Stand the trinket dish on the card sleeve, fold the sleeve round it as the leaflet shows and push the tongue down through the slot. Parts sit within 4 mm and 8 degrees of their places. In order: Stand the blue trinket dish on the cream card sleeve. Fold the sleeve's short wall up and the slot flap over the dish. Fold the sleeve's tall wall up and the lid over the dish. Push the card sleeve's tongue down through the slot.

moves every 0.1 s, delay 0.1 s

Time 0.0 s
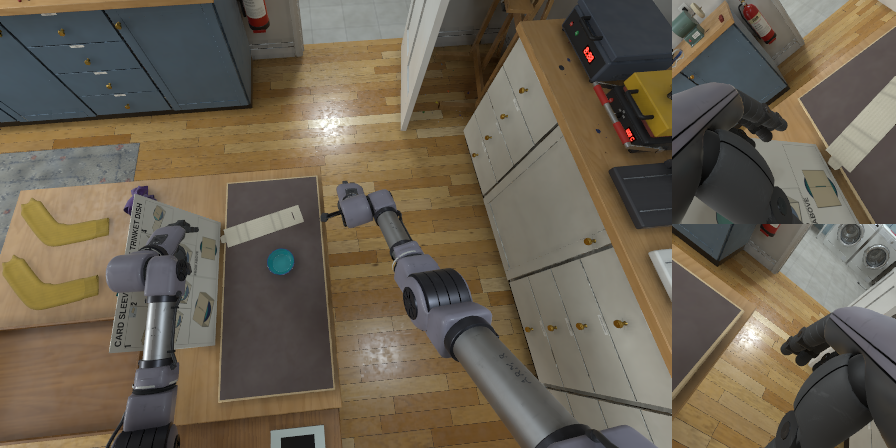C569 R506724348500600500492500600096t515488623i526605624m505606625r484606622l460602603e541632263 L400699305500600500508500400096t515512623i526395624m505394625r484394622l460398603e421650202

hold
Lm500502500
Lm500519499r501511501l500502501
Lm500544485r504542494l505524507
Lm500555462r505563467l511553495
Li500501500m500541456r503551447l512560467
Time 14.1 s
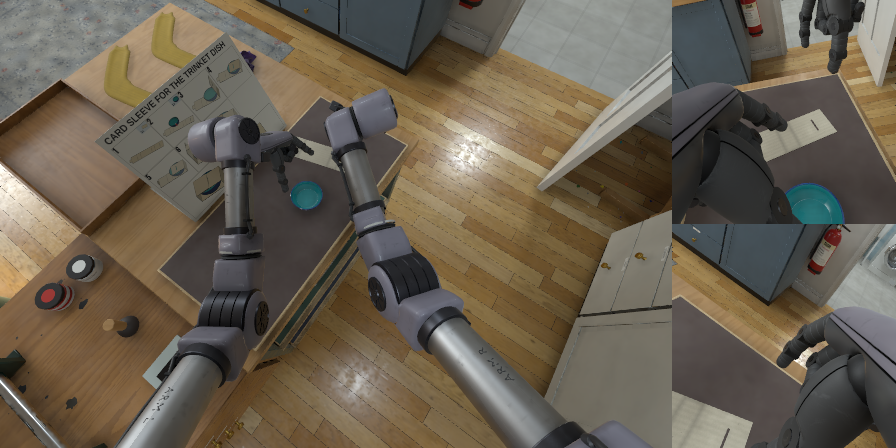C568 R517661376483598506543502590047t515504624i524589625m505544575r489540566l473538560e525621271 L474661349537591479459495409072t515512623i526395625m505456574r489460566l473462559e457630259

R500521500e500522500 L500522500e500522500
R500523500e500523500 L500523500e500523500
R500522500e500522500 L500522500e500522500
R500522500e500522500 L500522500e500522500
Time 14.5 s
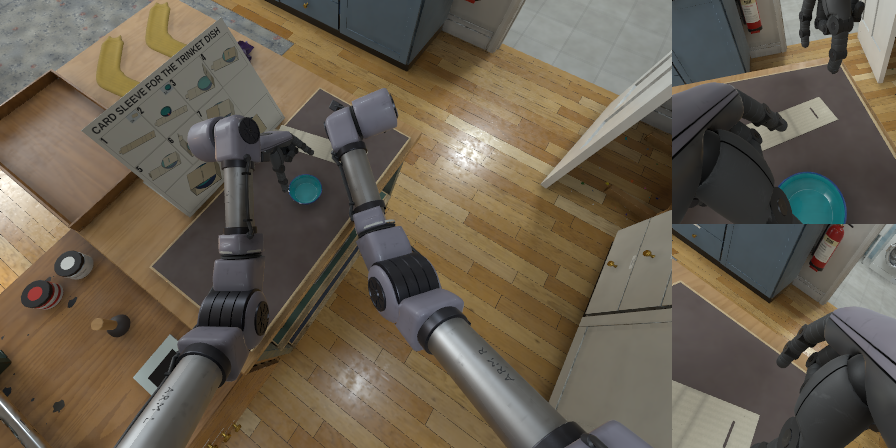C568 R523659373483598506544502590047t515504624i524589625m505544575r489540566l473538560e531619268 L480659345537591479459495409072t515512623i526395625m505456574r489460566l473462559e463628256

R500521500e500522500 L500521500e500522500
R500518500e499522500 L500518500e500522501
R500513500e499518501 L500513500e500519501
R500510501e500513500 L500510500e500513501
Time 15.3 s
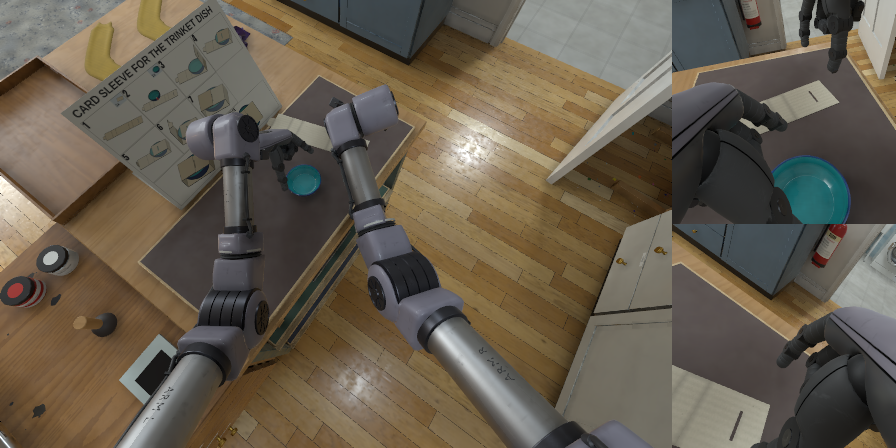C569 R519663373483598506543502590047t515504624i524589625m505544575r489540566l473538560e528626268 L477664345537591479459496409072t515512623i526395625m505456574r489460566l473462559e460635256

hold
L500500500
L502507500
L505519500
L507528500
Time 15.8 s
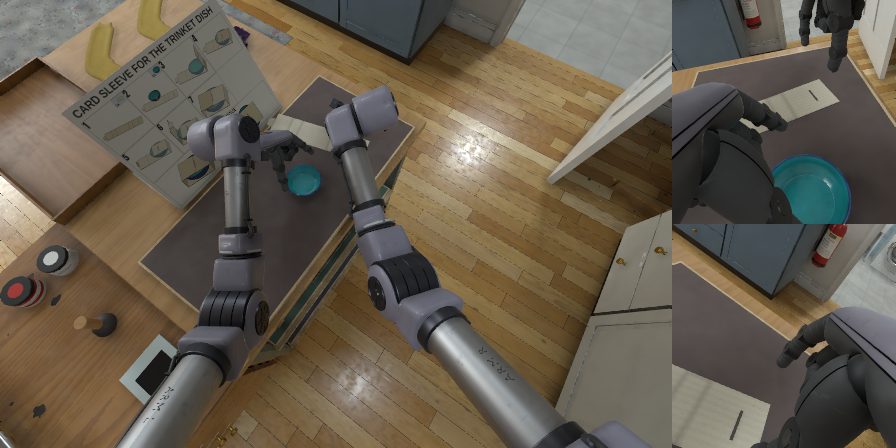C569 R519663373483598506543502590047t515504624i524589625m505544575r489540566l473538560e528626268 L477666345537591479459495409072t515512623i526395625m505456574r489460566l473462559e460635256

L505527500500499500500
L503523501
L501520500
L500514500
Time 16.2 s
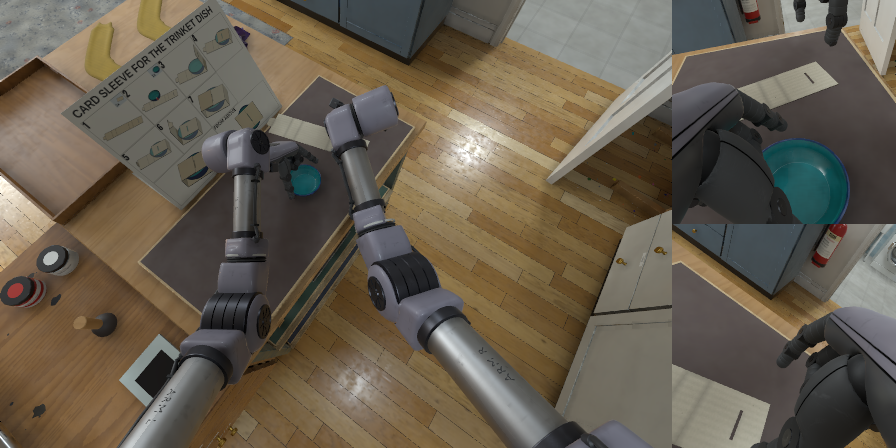C569 R519664373483598506543502590047t515504624i524589625m505544575r489540566l473538560e528626268 L479676346537590479460495409072t515512623i526395625m505456574r489460566l473462559e461636255

L500507500
hold
L500500500
hold
Lt500497501i500503501
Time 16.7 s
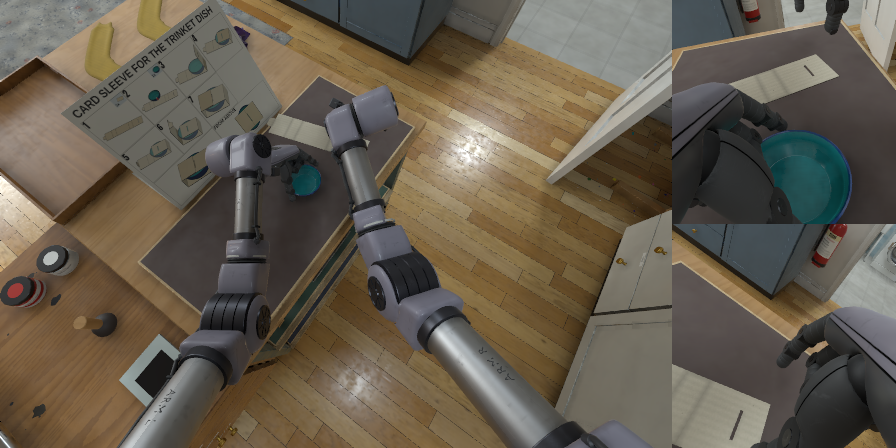C569 R519664373483598506543502590047t515504624i524589625m505544575r489540566l473538560e528626268 L479679346537591479460495408072t515512623i526395625m505456574r489460566l473462559e461637254

Lt500493501i499507501
Lt500490501i499510501
Lt500494500i500505500
Lt500500501i500499500
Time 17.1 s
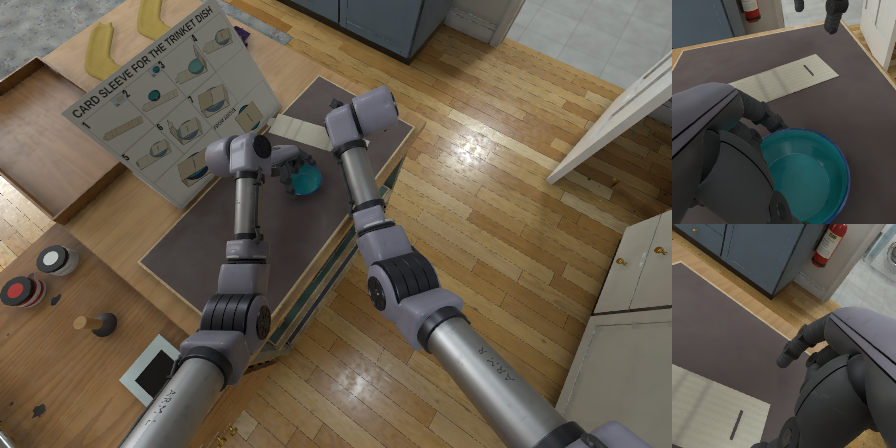C569 R519664373483598506543502590047t515504624i524589625m505544575r489540566l473538560e528626268 L479679345537591479460495408060t515505624i525403626m505456574r489460566l473462559e461637254

Lt500495501i500504501m500500499r500500499
Lt500489502i499510502m500500497r500500497l500500498
Lt500485502i499514502
Lm500500497r500500497l500500497
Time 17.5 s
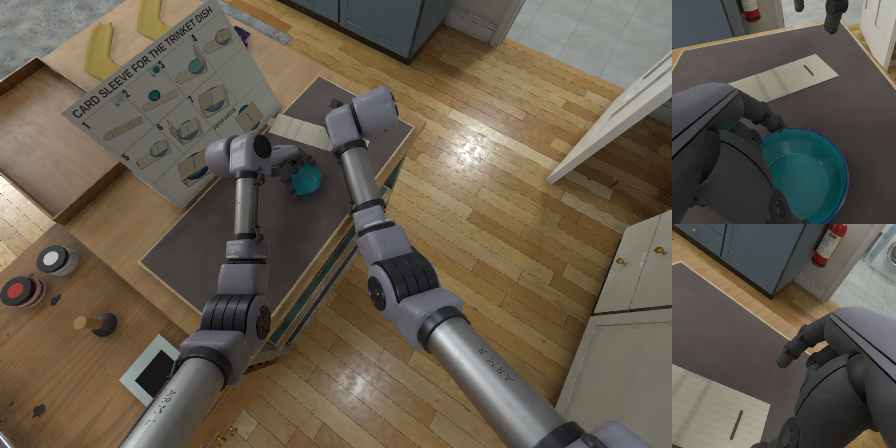C569 R519664373483598506543502590047t515504624i524589625m505544575r489540566l473538560e528626268 L479679345537591479460495408059t514503625i525403626m505456572r489460564l473462558e461637254

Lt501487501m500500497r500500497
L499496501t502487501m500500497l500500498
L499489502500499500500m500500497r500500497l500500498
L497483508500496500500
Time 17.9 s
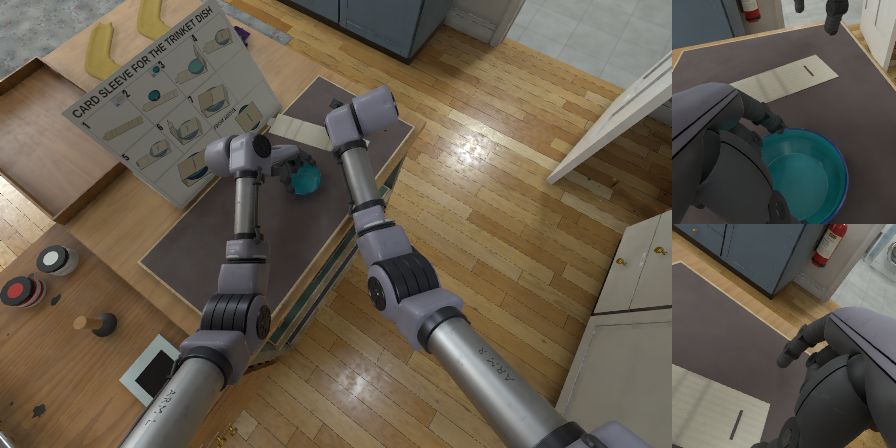C569 R519664373483598506543502590047t515504624i524589625m505544575r489540566l473538560e528626268 L479678346537591479460495408058t514503625i525404626m505456569r489460561l473462556e461636254

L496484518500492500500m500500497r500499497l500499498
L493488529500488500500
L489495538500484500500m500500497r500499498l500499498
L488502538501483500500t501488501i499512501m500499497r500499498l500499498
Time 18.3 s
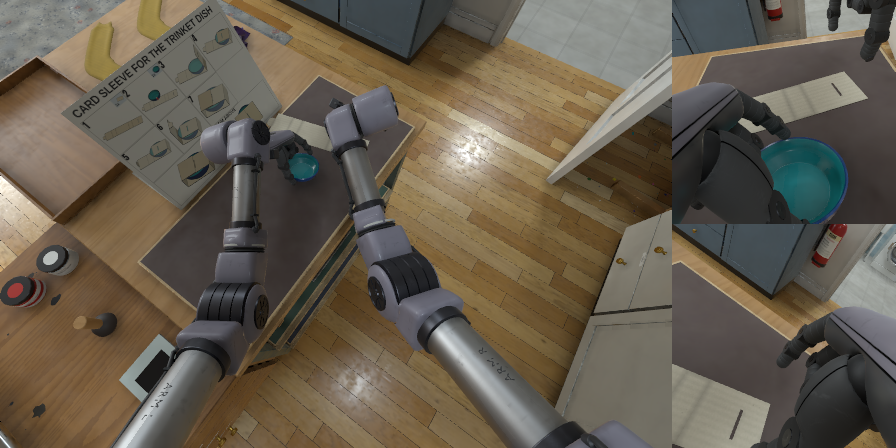C569 R519664373483598506543502590047t515504624i524589625m505544575r489540566l473538560e528626268 L477672354540590484472495404048t515496625i524411627m505456565r488459558l473461553e460633258

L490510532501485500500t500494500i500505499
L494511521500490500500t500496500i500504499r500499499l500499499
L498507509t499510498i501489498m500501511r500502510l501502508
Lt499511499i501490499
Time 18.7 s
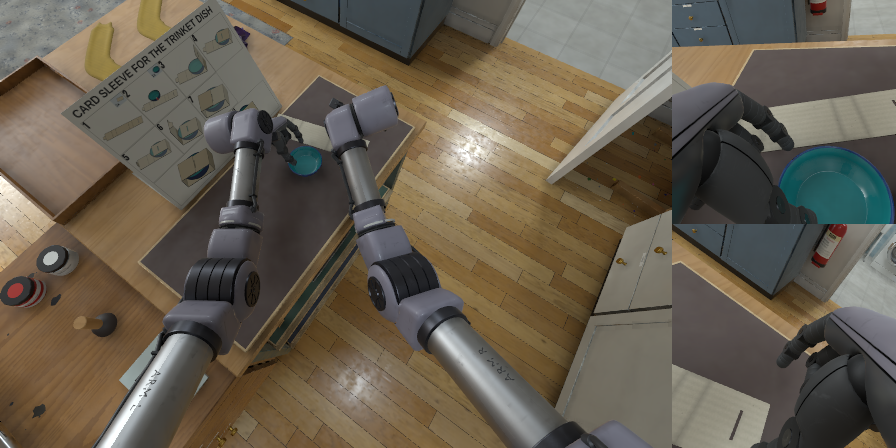C569 R519664373484598506543502590047t515504624i524589625m505544575r489540566l473538560e528626268 L473675366542590491490495401036t516488626i524419627m505455563r488458556l472460552e458624266

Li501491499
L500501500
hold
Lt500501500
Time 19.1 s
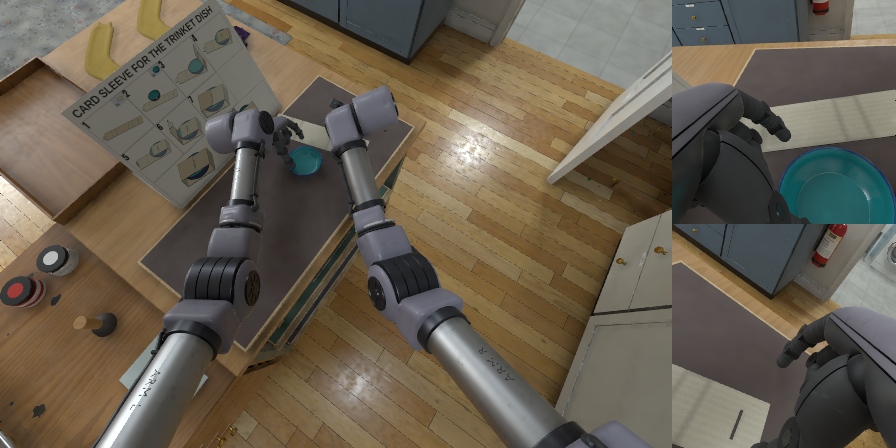C569 R519664373483598506543502590047t515504624i524589625m505544575r489540566l473538560e528626268 L473676366542590491490495401052t515499625i525408626m505456574r489460566l473463560e458624266

L501496498t500505500i500496500
L502489496t500509499i500492500
L507487492500503500500t500511499i501490500
L513491487500505500500t501509498i501492499
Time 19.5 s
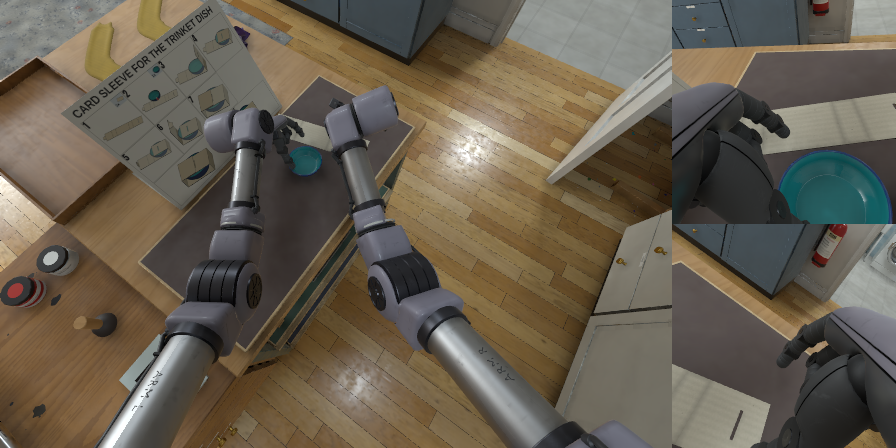C569 R519664373483598506543502590047t515504624i524589625m505544575r489540566l473538560e528626268 L474673365542590491490495401062t515505624i525401626m505456574r489460566l473463560e459625266

L515500485500506500500
L512508487500505500500t500501500
L507512492500504500500
L503512497
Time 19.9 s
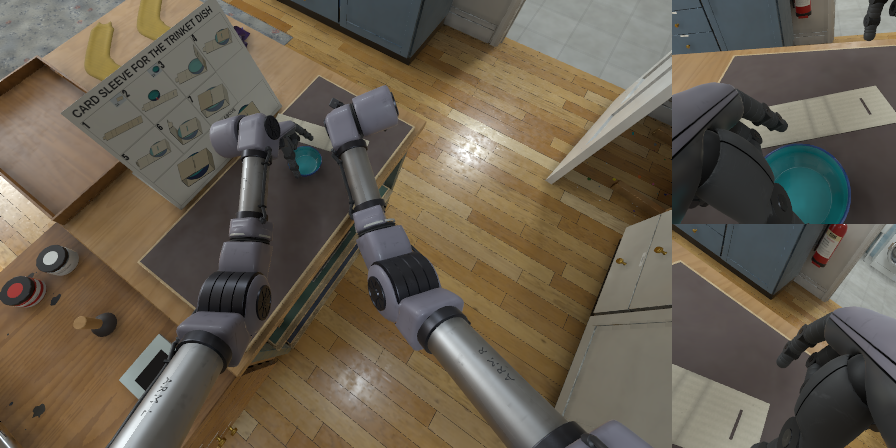C569 R519664373483598506543502590047t515504624i524589625m505544575r489540566l473538560e528626268 L479674360541591489482496402071t515512623i526395625m505456574r489460566l473463560e462629262

L500512499t500501500
L500511499
L500508499
hold
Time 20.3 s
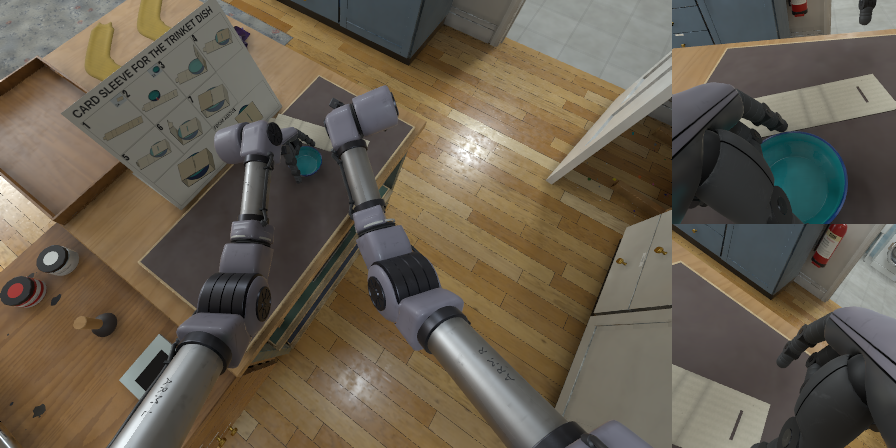C569 R519664373483598506543502590047t515504624i524589625m505544575r489540566l473538560e528626268 L479678359541591488481495402072t515513623i526395625m505456574r489460566l473463560e462629261

L500501500
hold
hold
R500512498 Lt500495502i499506501
R501524497 Lt500491502i499509501
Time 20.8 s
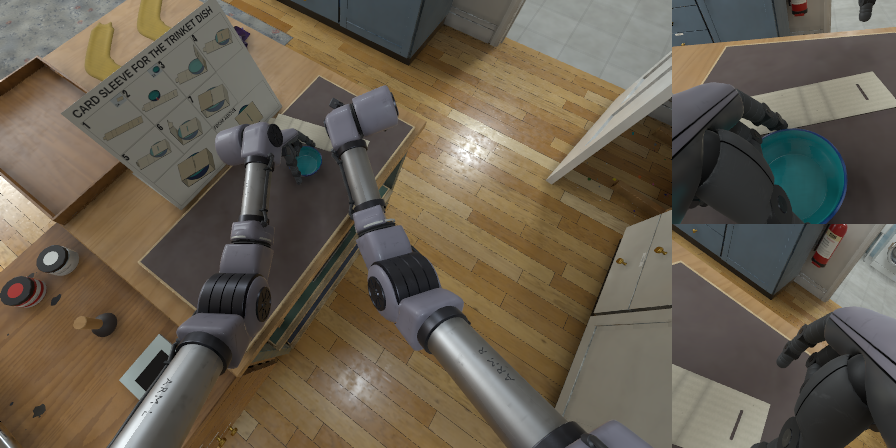C569 R519664373483598506543502590047t515504624i524589625m505544575r489540566l473538560e528626268 L479679359541591488481496402071t515512623i526396625m505456574r489460566l473463560e462630261

R501532496 Lt500489501i499506500
R501528498 Lt500495500i500502500
R500525500 L500498500t500498501i500504501r500500499l500500499
R500521500 L500496501t500495502i499511502m500500497r500500497l500500498
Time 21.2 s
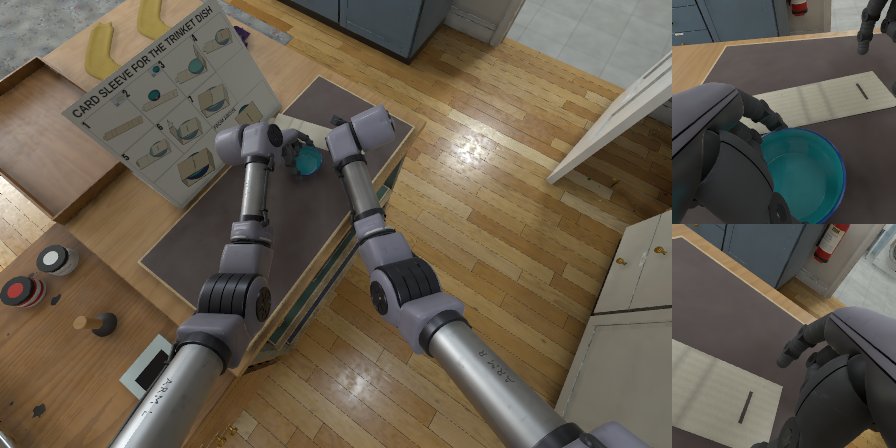C569 R520676372484598505543502590047t515504624i524589625m505544575r489540566l473538560e529629266 L479679359541591488481495402060t515504624i525401625m505456574r489460566l473463560e462630261

R500516501 L498493502500499500500t501489502i499515502l500500497
R500513501 L496491504t501487502i499512502m500500497r500500497
R500508501 L493493508500497500500t501486502i499512501m500500497r500500497l500500497
L489497511500496500500m500500497r500500497
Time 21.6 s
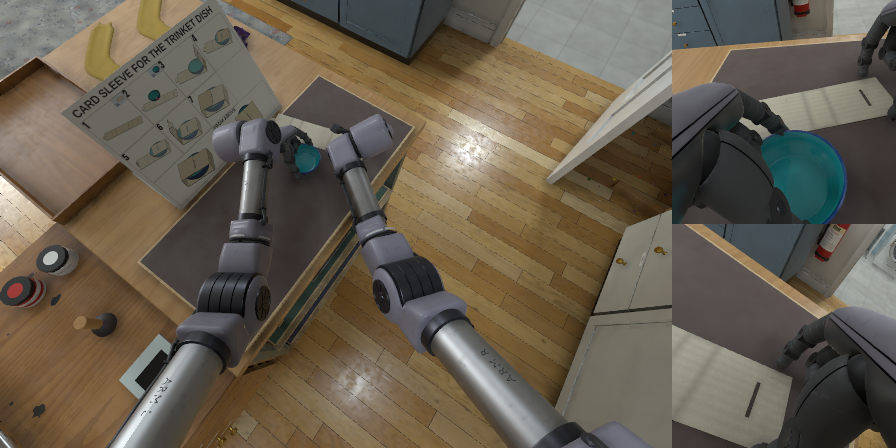C569 R520681373484598506543502590047t515503624i524587625m505544575r489540566l473538560e530629267 L478676360541591489482496402060t514505625i525404626m505456571r489460563l473463557e461629262

Rt500502500i500503500 L486499513500495500500m500500497r500500497l500500498
L486499513500495500500t502487502m500500497r500499497l500500498
Rt500503500i500504500 L491499509500496500500
Lm500500497r500499498l500499498
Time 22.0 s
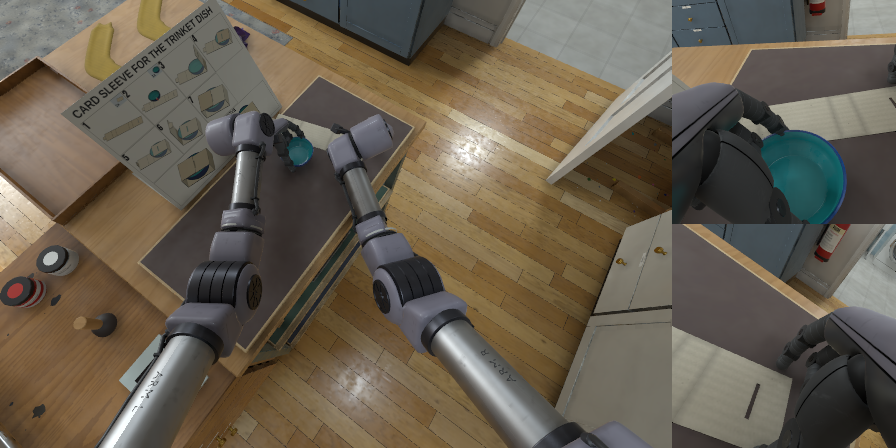C569 R520681373484598506543501590048t515502624i524587625m505544575r489540566l473538560e530629267 L473676366542590491490495401059t514505625i525405626m505456566r488459559l473463554e458625266

Ri500505500
Rt500504500 Lm500500497r500499498
Rt500504498i500501497 Lm500499498l500499499
Rt501506496i500498497
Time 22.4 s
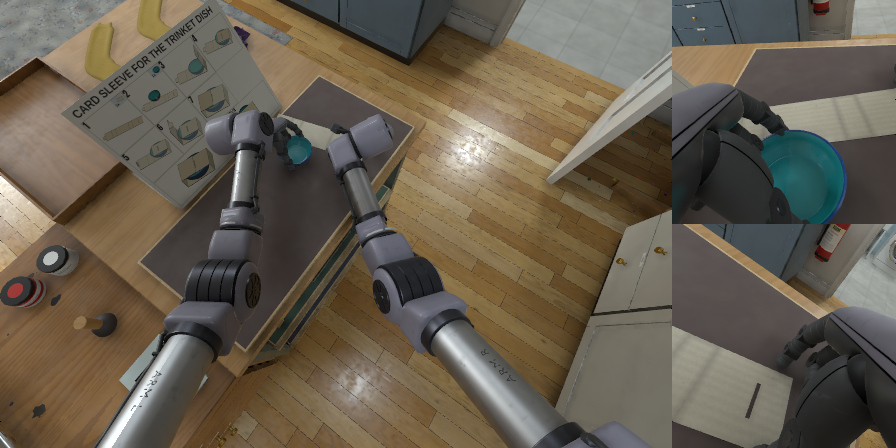C569 R520681373483598506543502590048t515503623i524588625m505544575r489540566l473538560e530629267 L473676366542591492490495401059t515505625i525405626m505456564r488458557l473462552e458625266

Rt501509500i500493500m500500498r500500499l500500499
Rt501515499i499487499m500500497r500500497l500500497
Rt501516499i499484498m500500497 Lr500499499l500499499
Ri499487497m500500497r500500497
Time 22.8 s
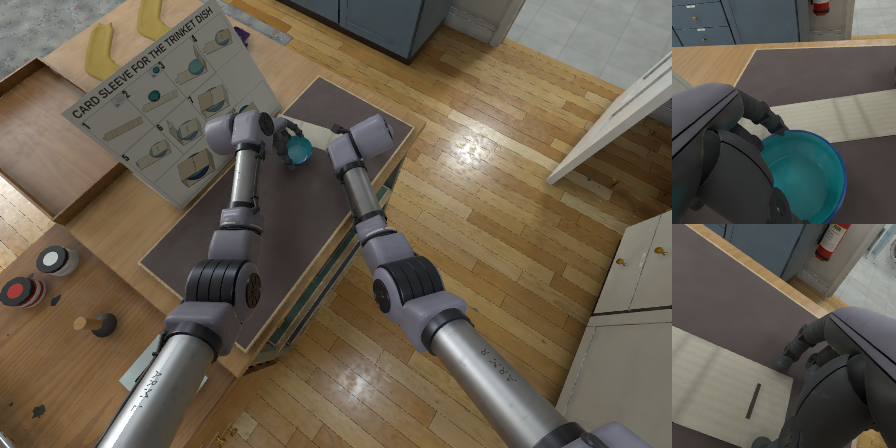C569 R520681373483598506543502590037t515509622i523579623m505544573r489540565l473538558e530629267 L473676366542591492490495401060t515505625i525405626m505455563r488458556l473461552e458625266

R500504498m500500497r500500497l500500498
R500502498m500500497r500500497l500500498
R500500498500499499500m500500497r500500497l500500498
R498500500500493499500t500511498i499489498m500500497r500500497l500500498
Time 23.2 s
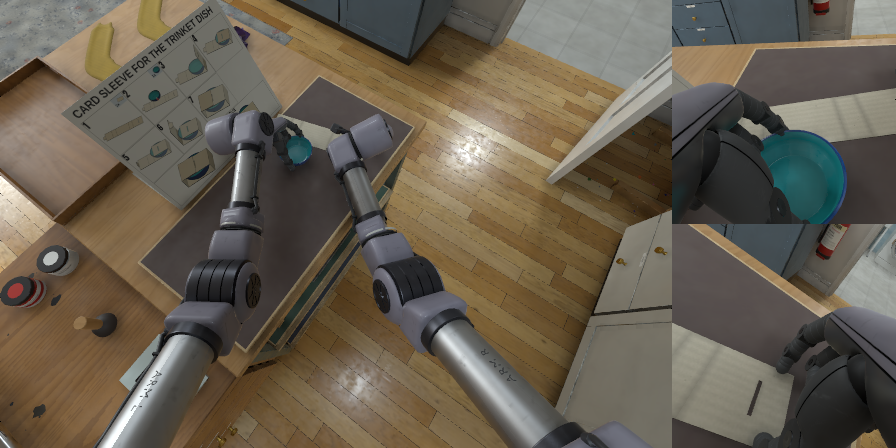C569 R519681372483598505543503590036t516512622i524580622m505544569r489540561l473538555e530629267 L473676366542591492490495401060t515505625i525405626m505455563r488457555l472460551e458625266

R495500501501486500500i499488498m500500497l500501498
R493500502501482500500t501510498m500500497r500501497l500501498
R493501502500481500500
R493501502500481500500m500501498l500501498
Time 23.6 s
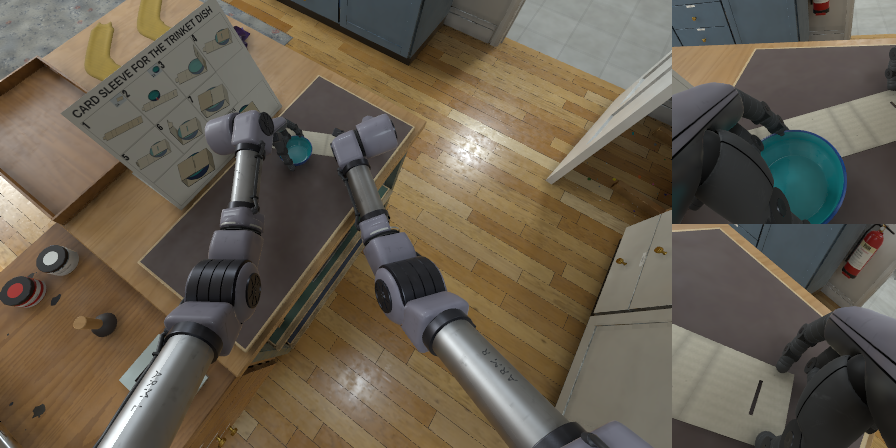C569 R517681372483599502525502597035t514513622i524581622m505544565r488541557l473539553e531629267 L473676366542591492490495401060t515505625i525405626m505455563r488457555l472460551e458625266

R493500502500481500500m500501498r500501499
R493500502501482500500
R493500502501483501500
R496500501500489501500
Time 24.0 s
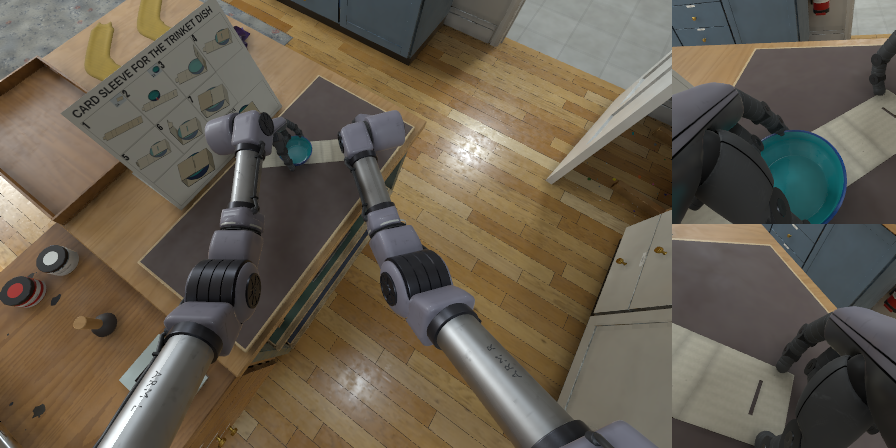C569 R515681373483599498498502600035t515513622i524581622m505545563r488542556l472539551e533627269 L473676366542591492490495401060t515505625i525405626m505455563r488457555l472460551e458625266

hold
R500500500500499500500
hold
hold
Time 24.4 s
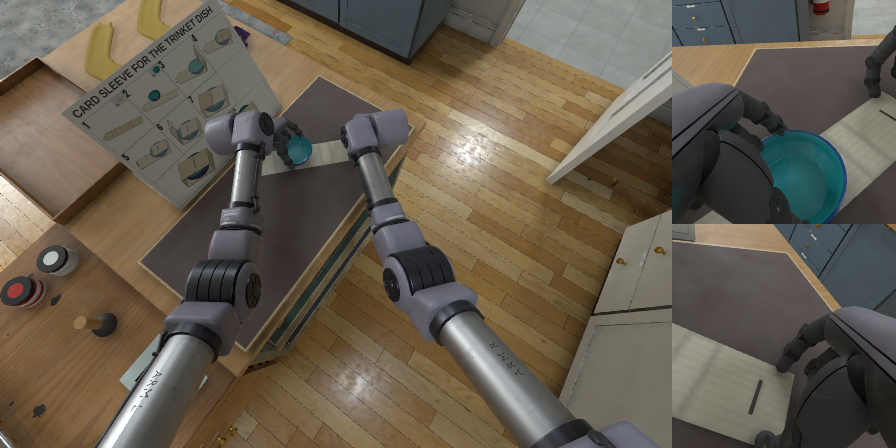C569 R514681373483599496491502600035t515513622i524581622m505545563r488542556l472539551e534626271 L473676366542591492490495401060t515505625i525405626m505455563r488457555l472460551e458625266

L511500499500499500500
L520500499500498500500
Rt503509498i499487498r500501500l500501499 L518504500
L506507501
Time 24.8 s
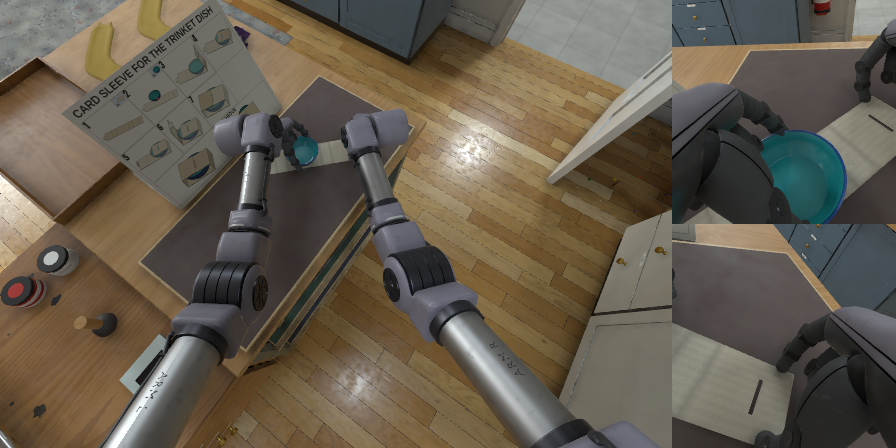C569 R514681373483599496491502600035t515513622i524581622m505545563r488542556l472539551e534626271 L478676365542590492492495400060t515505625i525405626m505455563r488457555l472460551e461625265

L499508501
L499507501
L501505501
hold
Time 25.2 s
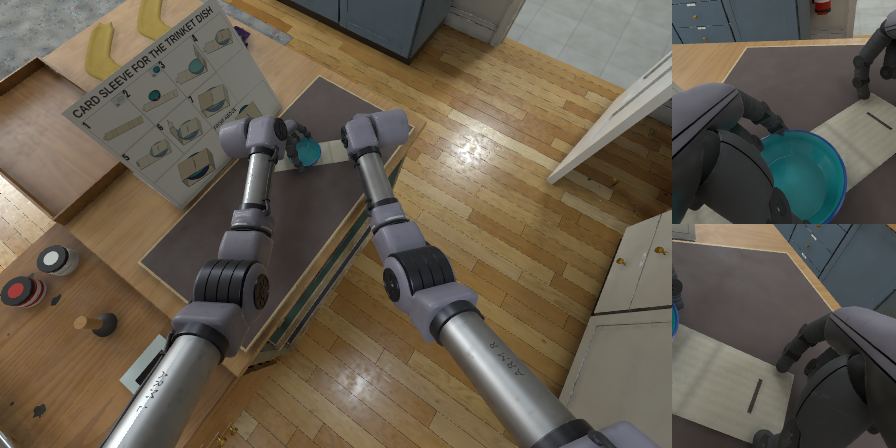C569 R514681373483599496491502600035t516513622i524582622m505545563r488543556l472540550e534626271 L479678366542590492492496400060t515505625i525405626m505455563r488457555l472460551e461624265

L500503499
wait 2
L500500499
L500497499
L499497500
L497498503
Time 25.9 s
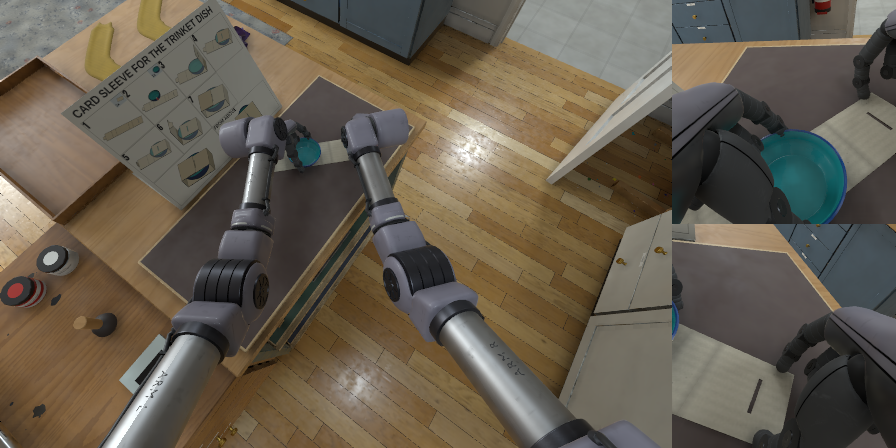C569 R514681373483598496491502600035t516513622i524582622m505545563r488543556l472540550e534626271 L479678366542591492492495400060t515505625i525406626m505455563r488457555l472460551e461624266

L496501503
L498503502
Rt500509498 L500504500
hold
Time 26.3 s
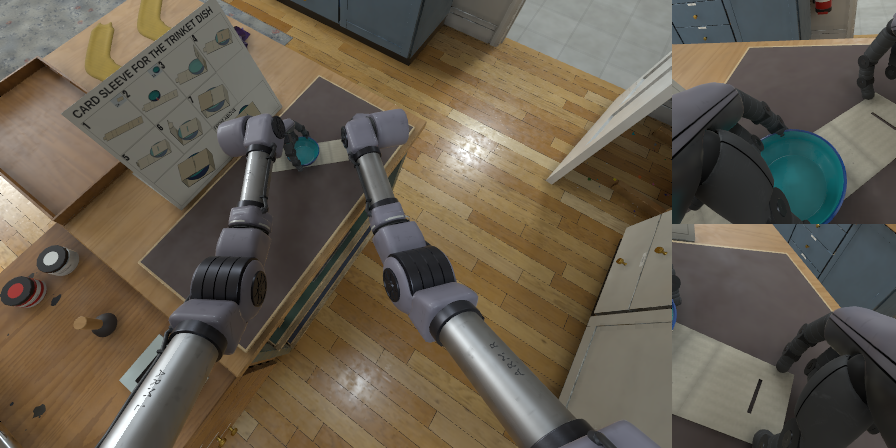C569 R514681373483598496491502600035t516513622i524582622m505545563r488543556l472540550e534626271 L478678367542591492492495400060t515505625i525406626m505455563r488457555l472460551e461623266

hold
hold
R500495500501500499500
R499490499501501498500
R497484499501501497500
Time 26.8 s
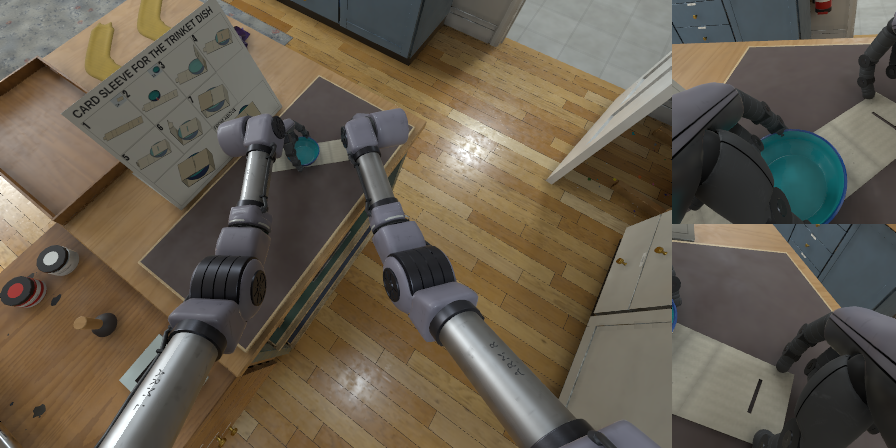C569 R514681373484599496491502600035t516513622i524582622m505545563r488543556l472540550e534626271 L478678367542591492492495400060t515505625i525406626m505455563r488457555l472460551e461623267

R495481498501500496500
R490479498501500496500
R487478497501500495500
R485480496501500495500
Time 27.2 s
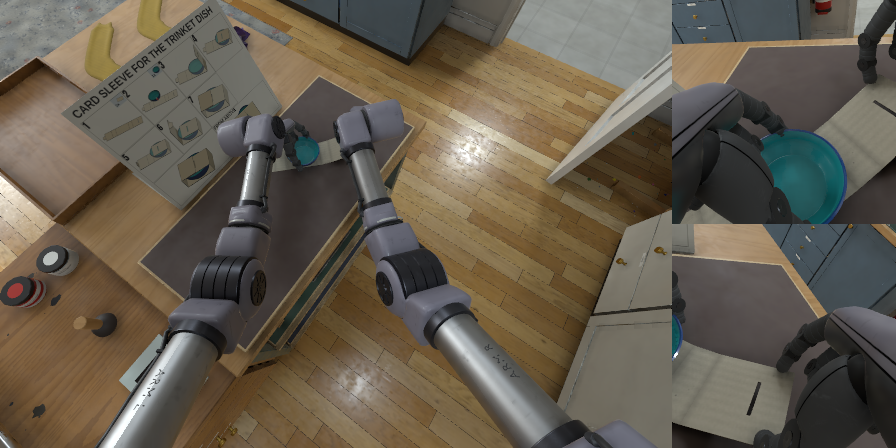C569 R512673373489599498493501600035t515513622i524582622m505545563r488543556l472540550e530626269 L478678367542591492492495400060t515505625i525406626m505455563r488457555l472460551e461623267

R485482496501499495500
R487487496500499496500
R490491497500500497500
R493496497
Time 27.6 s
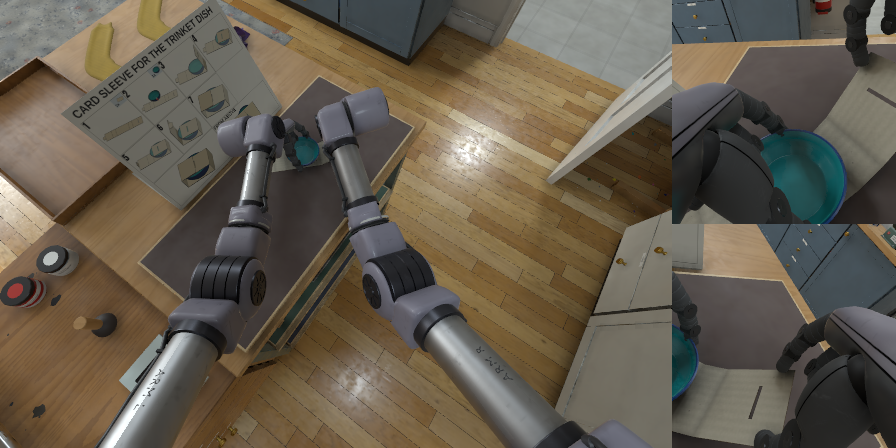C569 R507665372496600499492501600035t516513622i524582622m505545563r488543556l472540550e525624269 L478678367542591492492495400060t515505625i525406626m505455563r488457555l472460551e460623267

R497499498
Rt500507498i499493498
Ri500501500
Rt499484501i502516499m500499511r500497510l501497509
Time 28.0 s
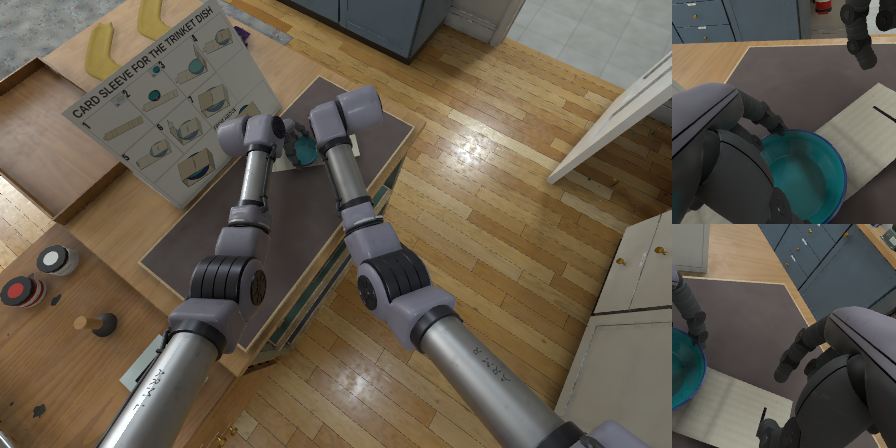C569 R505664371497600499493501600020t516522620i523569620m505545563r488543556l472540550e523623268 L478678367542591492492495400060t515505625i525406626m505455563r488457555l472460551e461623267

Rt499486500i501515501
R505507501500500502500t499488500
R513518503499500506500t500495501i501505503
R520526504499500508500t500497503i500504504m500500501
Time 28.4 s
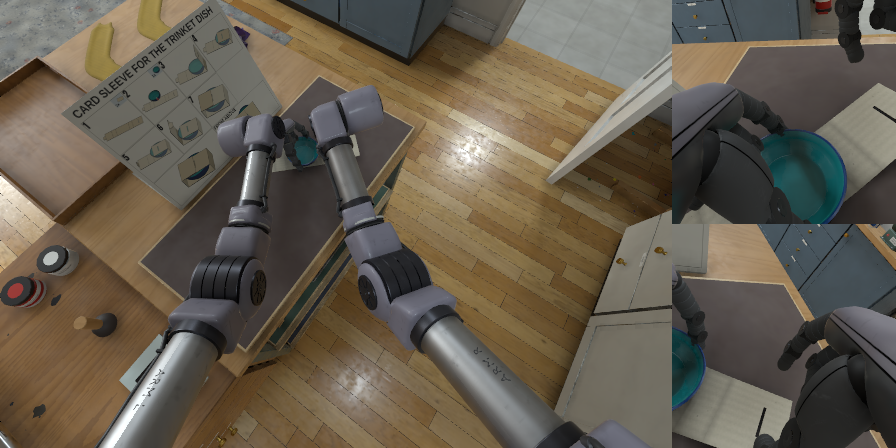C569 R506665371496600499493501600039t515509620i524584621m505544573r489540565l473537559e524624268 L478678367542591492492495400060t515505625i525406626m505455563r488457555l472460551e461623267

R523527504498500510500t500497503i500504504
R517519503499500508500t500497502i500502502
R509509502
hold
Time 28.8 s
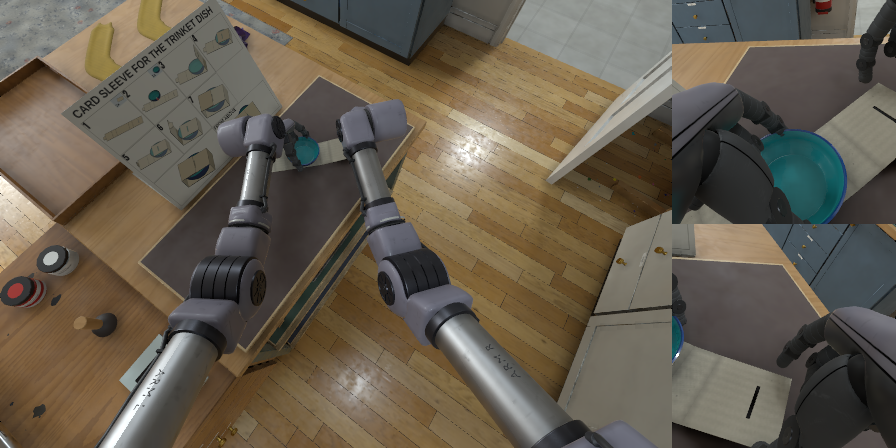C569 R513675373484599497493502600046t515505623i524589625m505544574r489540566l473537559e532627270 L478678367542591492492495400060t515505625i525406626m505455563r488457555l472460551e461623267

hold
hold
hold
R500509499
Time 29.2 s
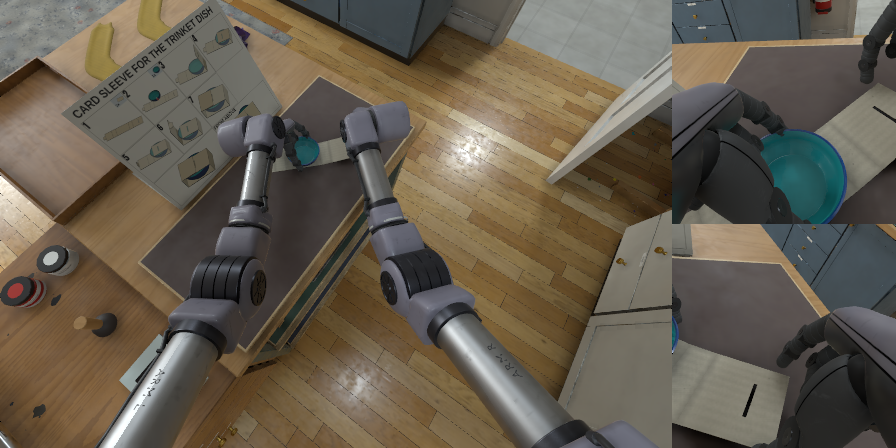C569 R514675373483599497493502600047t515504624i524589625m505544574r489540566l473537559e533627270 L478678367542591492492495400060t515505625i525406626m505455563r488457555l472460551e461623267

R501516499
R501518499
R501513500
R501510500
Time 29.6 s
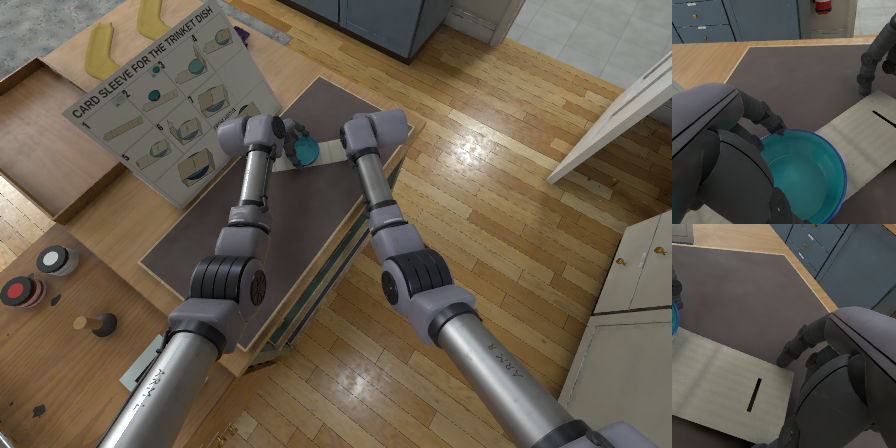C569 R514681373483599497492502600047t515504624i524589625m505544574r489540566l473537559e533627270 L478678367542591492492495400060t515505625i525406626m505455563r488457555l472460551e461623267

R501508500
R501508498t500502500 Lt499487502
Rt500504500
Ri500503499
Rt500505500i500504499
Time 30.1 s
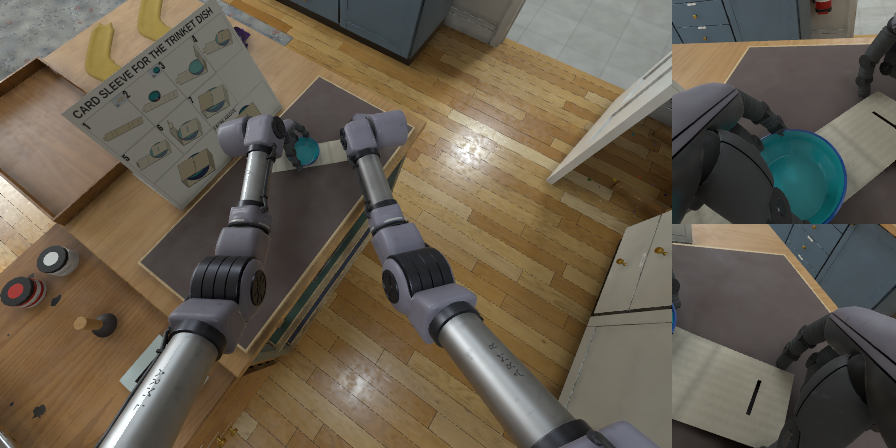C569 R514681373483599498492501600049t515501624i524587625m505544574r489540566l473537559e534627270 L478679367542591492492495400060t515505625i525406626m505455563r488457555l472460551e461623267

Rt500505498i500501497
Rt500507496i500497497
Rt500510500i500492500m500500499r500500499l500500499
Rt500516499i499486499m500500497r500500497l500500498
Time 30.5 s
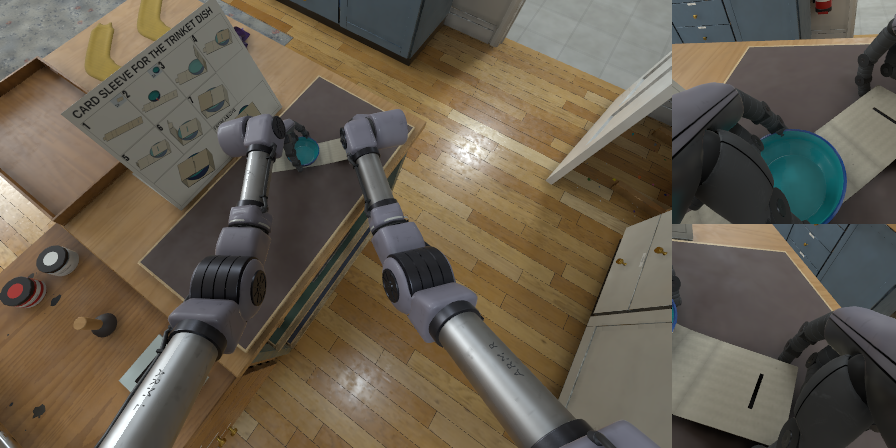C569 R514681373483599496492503600048t516503622i524588622m505544574r489540566l473537559e534627270 L478679367542591492492495400060t514505625i525406626m505455563r488457555l472460551e461623267

Rt500518499i499483498l500500497
Rm500500497r500500497
Ri500494498m500500497r500500497l500500498
Rt500510499m500500497l500500498
